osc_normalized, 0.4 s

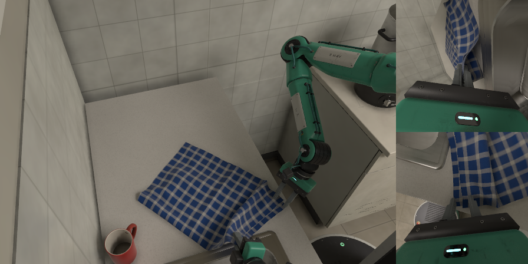R 398 -244 28, 41 14 -90, 43 -90 6, 31. L 609 -143 92, -6 -86 -51, 37 45 -81, 3. Camera 835 175 973, -21 -63 -75, -95 31 1

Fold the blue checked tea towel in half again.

[-0.004, 0.028, -0.043, 0.000, 0.000, -0.014, 0.44, 0.000, -0.001, 0.000, 0.000, 0.000, 0.000, 0.91]
